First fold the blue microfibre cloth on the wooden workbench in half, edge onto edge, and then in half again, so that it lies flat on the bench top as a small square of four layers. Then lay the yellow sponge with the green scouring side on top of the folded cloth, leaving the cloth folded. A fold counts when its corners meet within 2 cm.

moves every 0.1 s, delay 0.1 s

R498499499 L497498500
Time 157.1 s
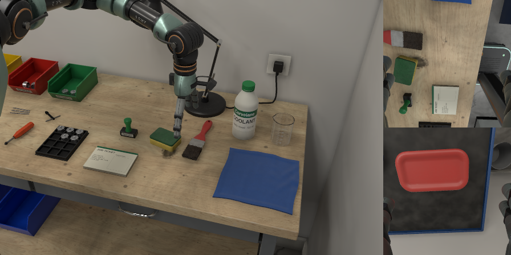C537 R517655286500600500525500597126t500425646i512574647m488574647e442616305 L497663474500600500475500403126t500575645i512426647m488426647e430586513

hold
L497499499499500500500
L497499496497499500500
L497500493496498500500
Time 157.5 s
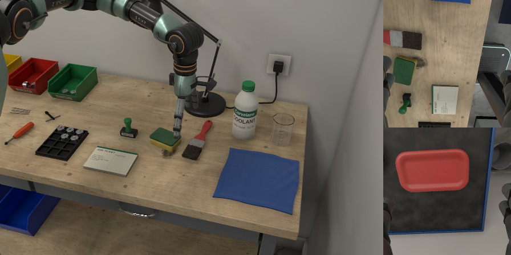C537 R517655286500600500525500597126t500425646i512574647m488574647e442616305 L497663473499600497476497403126t500575645i512426647m488426647e429586513

L497500491494497501500
L497500488492496501500
L497500485490496501500
L498499483488495501500
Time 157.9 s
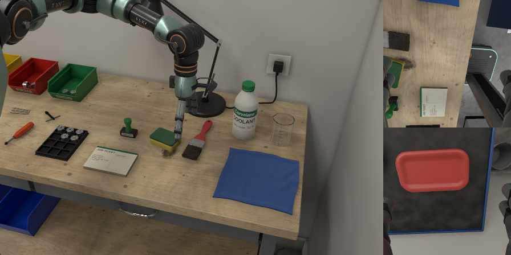C537 R517655286500600500525500597126t500425646i512574647m488574647e443616305 L497664468498599487481487403126t500575645i512426647m488426647e429588513

L499498480486494501500
L501497479485492501500
L502496476483491501500
L504494475481490501500
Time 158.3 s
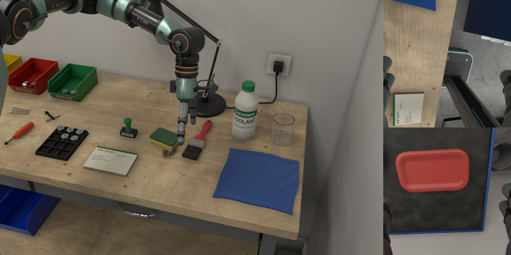C537 R517655286500600500525500597126t500425646i512574647m488574647e442616305 L498663457500593463493463407126t500575645i512426647m488426647e428589513

L506491475480489501500
L509488476479487501500
L513486477479486501500
L516483478478484501500
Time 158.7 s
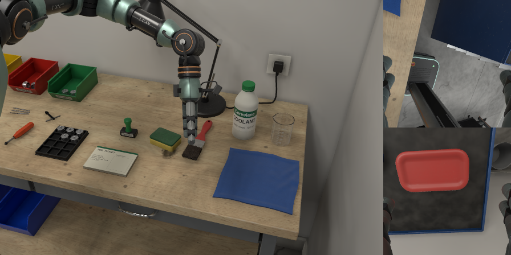C537 R517655286500600500525500597126t500425646i512574647m488574647e442616305 L503659448507581441507441420126t500575645i512426647m488426647e428592513

L520481481476482502500
L523479486476480502500
L527478491475479502500
L530477497476477503500
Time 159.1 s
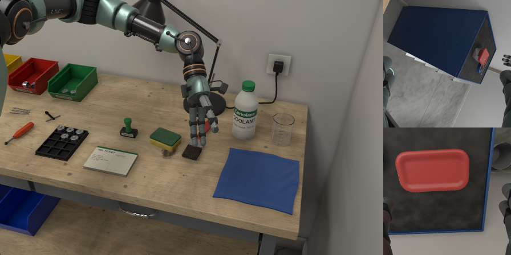C537 R517655286500600500525500597126t500425646i512574647m488574647e442616305 L514650442524557421528418450126t500575645i512426647m488426647e426597512

L532477504476476503500
L535478512475474504500
L536482520475472505500
L536486527475471507500
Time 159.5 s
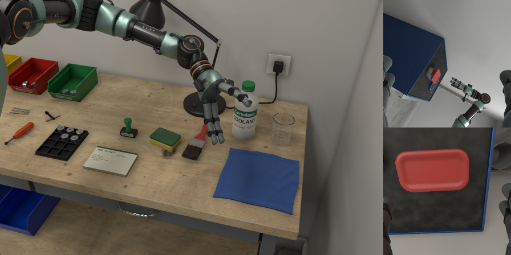C537 R517655286500600500525500597126t500425646i512574647m488574647e442616305 L530641446552530420544410495126t500575645i512426647m488426647e424602511

L534491534476471508500
L532496542476470509500
L528503546477470510500
L524508548477470512500
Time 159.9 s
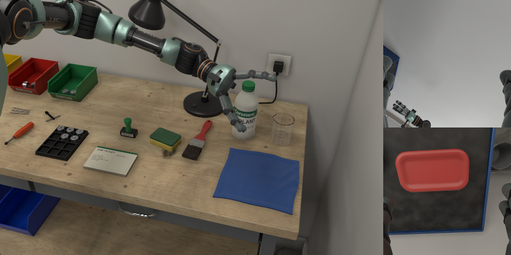C537 R517655286500600500525500597126t500425646i512574647m488574647e442616305 L545640464579515440547423543126t500575645i512426647m488426647e423607509

L521507542477471513500
L517501527479474513500
L513496511481478515500
L507496500482481517500
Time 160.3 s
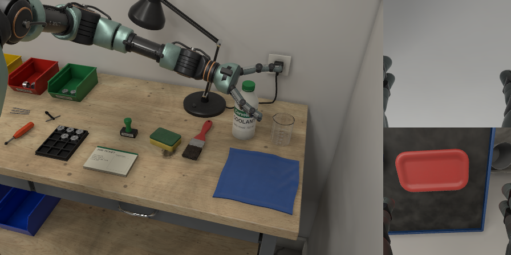C537 R517655286500600500525500597126t500425646i512574647m488574647e442616305 L553642477593518468536451579126t500575645i512426647m488426647e423610508

L501501497482483519500
L497511499479483521500
L493520503476484522500
L491526506473483523500
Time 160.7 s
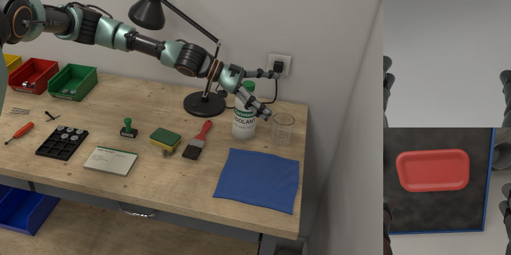C537 R517655286500600500525500597126t500425646i512574647m488574647e443616305 L553648478590540483521493597126t500575645i512426647m488426647e424610507

L489528507475484524500
L488526509483486524500
L488519513493490522500
L488513517501493519500
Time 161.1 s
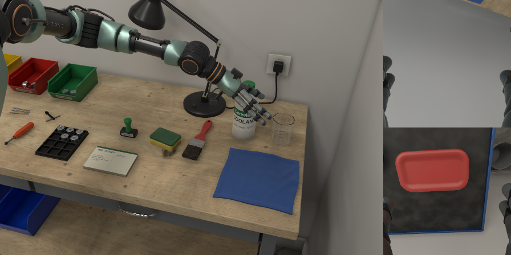C537 R517655286500600500525500597126t500425646i512574647m488574647e443616305 L550659482578561488503517599126t500575645i512426647m488426647e426612506

L487510519503495518500
L485507518503495518500
L483505515503496517500
L482503512502497516500
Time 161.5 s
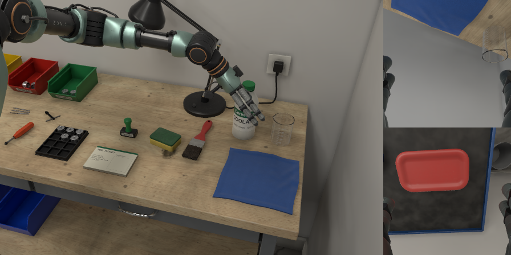C537 R517655286500600500525500597126t500425646i512574647m488574647e442616305 L543664490558581495491512599126t500575645i512426647m488426647e429611505

L482501511502498515500
L482499509501498514500
L482498507501499514500
L483498506500499512500
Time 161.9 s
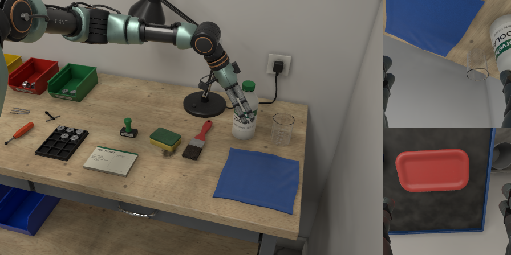C537 R517655286500600500525500597126t500425646i512574647m488574647e442616305 L536664494543590497487509599126t500575645i512426647m488426647e432609505

L483498505500499511500
L484496504500499510500
L486496503500500509500
L487496503500500508500
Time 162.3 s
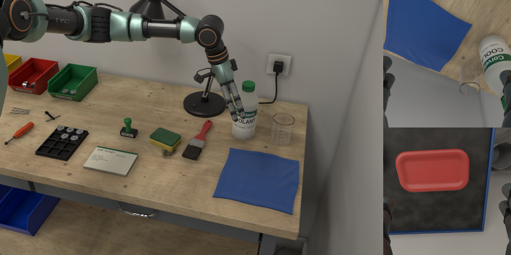C537 R517655286500600500525500597126t500425646i512574647m488574647e442616305 L530664496528596497485508599126t500575645i512426647m488426647e433608505

L489496501499500506500
L490496501499500505500
L492497501500500504500
L494497500
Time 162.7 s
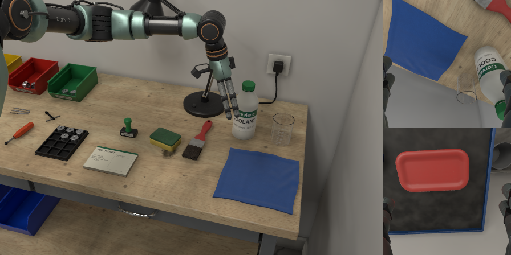C537 R517655286500600500525500597126t500425646i512574647m488574647e442616305 L527663497522598496484507599126t500575645i512426647m488426647e434608505

L496498499500500501500
hold
hold
hold
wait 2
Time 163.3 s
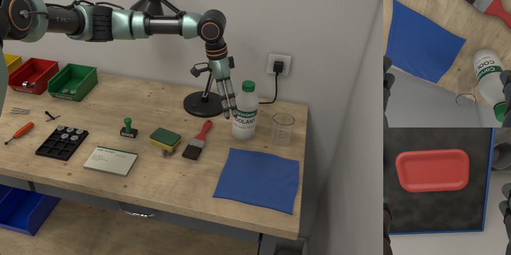C537 R517655286500600500525500597126t500425646i512574647m488574647e442616305 L526663496521598496484507599126t500575645i512426647m488426647e434608505

L497497499
L496497499
L496497499
hold
hold
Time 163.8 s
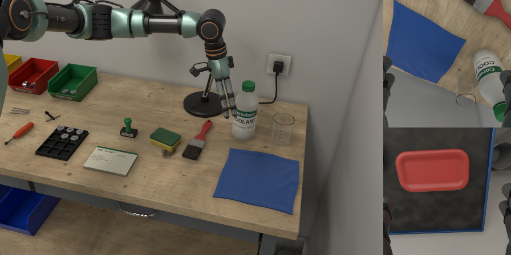C537 R517655286500600500525500597126t500425646i512574647m488574647e442616305 L526662496521598496484507599126t500575645i512426647m488426647e434607506

hold
R498485500496500494500 L506501506t500492500i500509500m500509500
R498471500491500489500 L514503512t500488500i500512500m500512500
R497462501489500486500 L518505514t500489500i500511500m500511500
R496462501488500485500 L519505515t500491499i500511499m500511499
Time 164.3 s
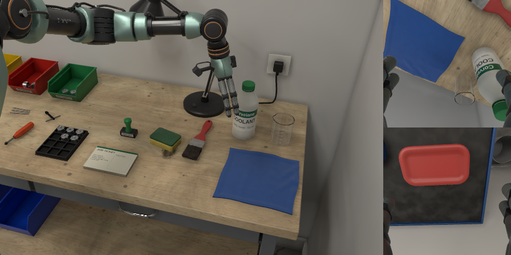C537 R517647286510599492525505597126t500425646i512574647m488574647e440621308 L530663500521598496484508598112t500566646i512436647m488436647e439612500

R496464501489500486500 L518505514t500493500i500511500m500511500
R497469500490500488500 L515504511501500500500t500494500i500511500m500511500
R498481499494500493500 L508502506t500494500i500512500m500512500
Lt500493500i500512500m500512500
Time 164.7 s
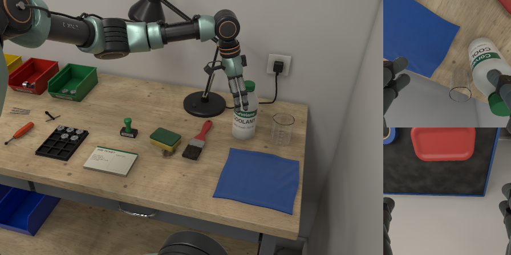C537 R517633286529593478527514595126t500425646i512574647m488574647e437626314 L537666505520598495485508598091t500557646i512449647m488449647e447615493

R498499499 Lt500492500i500512500m500512500
R498499499 L498498499t500492500i500512500m500512500
Lt500491500i500512500m500512500
Lt500491500i500512500m500512500
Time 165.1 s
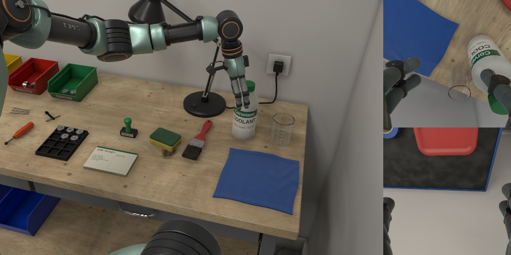C537 R517633286529593477527515595126t500425646i512574647m488574647e438626314 L537666506520598496485507599068t500548646i512463647m488463647e447615493

R498499499 Lt500491500i500511500m500511500
Lt500489500i500505500m500505500
Lt500488500i500504500m500504500
R498499499 Lt500488500
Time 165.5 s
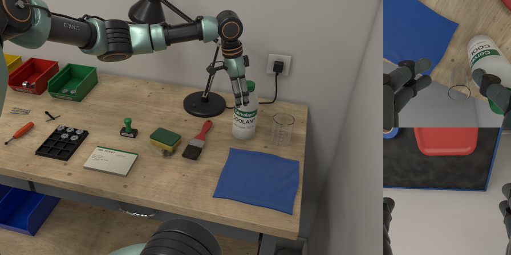C537 R517633286529593477527515595126t500425646i512574647m488574647e437626314 L538666506520598496484507599045t500536646i512474647m488474647e447615493

Lt500497499i500505499m500505499
Lt500489496i500511497m500511497
R498500499 L498500499t500496499i500502499m500502499
R498505499e501505500 L498504499t500489498i500505499m500505499e503507498
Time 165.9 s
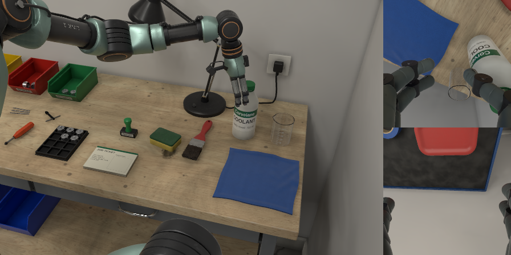C537 R517633286529593477527515595126t500425646i512574647m488574647e437626314 L537666506520598496484507599027t500525644i512481645m488481645e447615493

R498512499e501512500 L498511499t500502501i500496501m500496501e503514498
R498519499e501519500 L499518499t500503502i500495502m500495502e503521497
R499524499e500522501 L499523499e502523497
R499527499e499524501 L499527499i500497501m500497501e502525496
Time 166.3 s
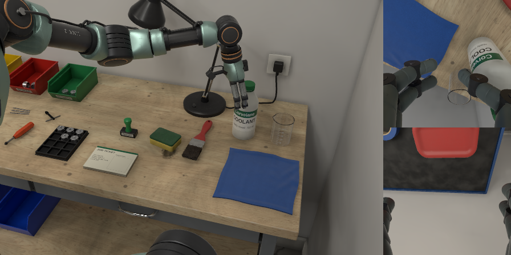C537 R517639286529593477527515595126t500425646i512574647m488574647e437633314 L538672506520598496484507599029t500524645i512478646m488478646e447622493

R499525500e499523501 L498524500e502524497
R498522500e501522500 L498520499e502523498
R498521499e501521500 L498519499e502522498
R498519499e501520500 L498519499e502522498
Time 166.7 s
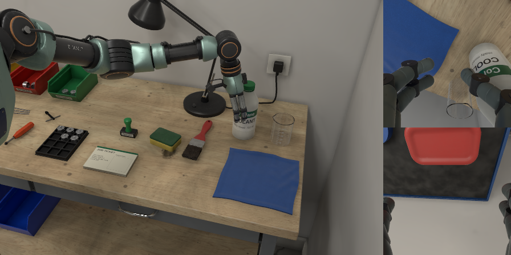C537 R517650286529593477527515595126t500425646i512574647m488574647e437643314 L538683506520598496484507599032t500526646i512476647m488476647e447632493

R498519499e501520500 L498519499e502521498
R498519499e501520500 L498519499e502522498
R499521499e501521500 L498520500e502522498
R499521499e501520500 L498519500e502522498
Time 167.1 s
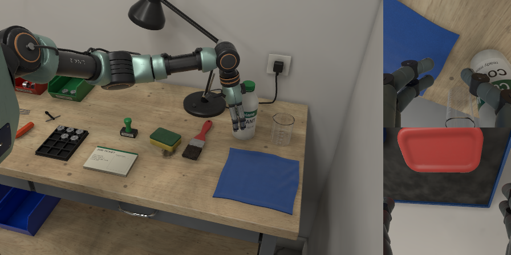C537 R517658286529593477527515595126t500425646i512574647m488574647e437652314 L537692506520598496484507599032t500526646i512476647m488476647e447641493

R498520499e501520500 L499519499e502522498
R498520500e501520500 L499519499e502522498
R498517499e502519500 L498517499e502521498
R499513499e503516500 L498512499e502518500
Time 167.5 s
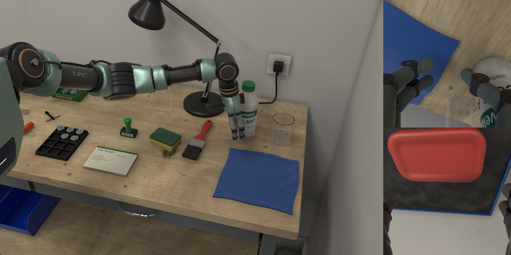C537 R517667286529593477527515595126t500425646i512574647m488574647e437661314 L538701506520598496484507599032t500526646i512476647m488476647e447650493

R499505499
hold
hold
hold
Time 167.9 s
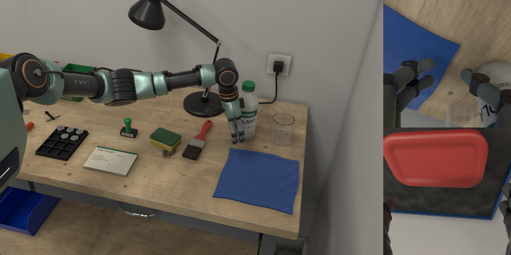C537 R517669286529593477527515595126t500425646i512574647m488574647e438662314 L538703506520598496484507599032t500526646i512476647m488476647e447652493

hold
L503511498501503502500
L507522496502505503500
L508529494502506504500
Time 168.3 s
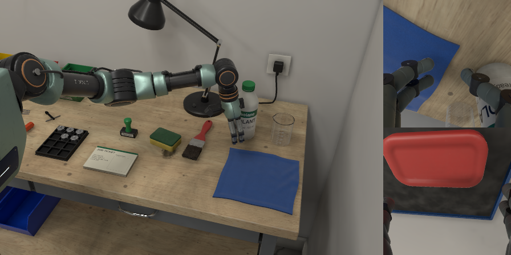C537 R517669286529593477527515595126t500425646i512574647m488574647e438663314 L539707505518598496488506599032t500526646i512476647m488476647e451653489

L507528495502506504500
L504525496
L500518497
L497512499501500500500
